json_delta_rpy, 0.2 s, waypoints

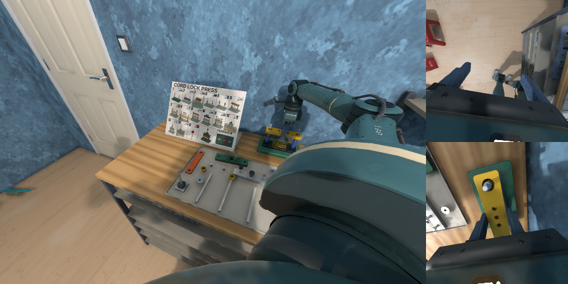R 324 -718 936, 0 0 -100, 43 -90 0, 40. L 365 300 1076, 17 3 -98, 17 -99 0, 110. Base. Head -42 38. Camera 93 -58 1356, 58 -53 -62, -67 -74 0

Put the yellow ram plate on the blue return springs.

{"right": {"position": {"x": 0.1, "y": 0.1, "z": -11.1}, "grip": 0.27}, "left": {"position": {"x": -0.1, "y": 0.2, "z": 0.0}}, "head": {"pan": 0.1, "tilt": 0.0}}
